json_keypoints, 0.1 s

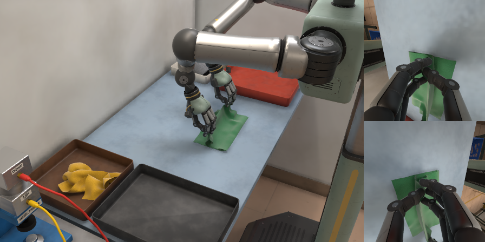R 430 -127 70, -44 1 -90, -90 3 44, 0, tips 0 -9 145, 23 -1 145, 0 9 147, -23 -3 145. L 427 108 68, -44 1 -90, 90 -2 -44, 0, tips 0 6 144, 23 6 144, 0 -11 148, -23 2 145. Base. Camera -25 1227 933, 37 -74 -56, -89 -45 0
{"right": {"points": [482.5, -128.0, 178.3, 439.4, -127.3, 65.9, 421.0, -126.7, 74.8], "thumb": [0.0, -9.1, 144.5], "index": [23.0, -0.8, 144.5], "middle": [0.0, 9.0, 147.3], "ring": [-23.0, -2.7, 145.1]}, "left": {"points": [479.9, 106.8, 175.4, 435.9, 108.1, 63.3, 418.0, 108.5, 72.1], "thumb": [0.0, 5.7, 144.5], "index": [23.0, 6.2, 144.1], "middle": [0.0, -11.0, 148.1], "ring": [-23.0, 2.0, 144.8]}, "base": [0.0, 0.0, 0.000]}

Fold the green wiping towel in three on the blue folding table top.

{"right": {"points": [500.1, -128.8, 163.4, 450.1, -127.7, 53.8, 432.7, -127.0, 63.6], "thumb": [0.0, 2.4, 139.1], "index": [23.0, -1.9, 144.0], "middle": [0.0, -0.1, 143.9], "ring": [-23.0, -5.0, 143.2]}, "left": {"points": [495.6, 107.6, 161.4, 445.0, 108.9, 52.1, 427.6, 109.3, 62.0], "thumb": [0.0, -4.4, 139.5], "index": [23.0, 6.4, 144.1], "middle": [0.0, -0.1, 144.4], "ring": [-23.0, 4.0, 143.9]}}
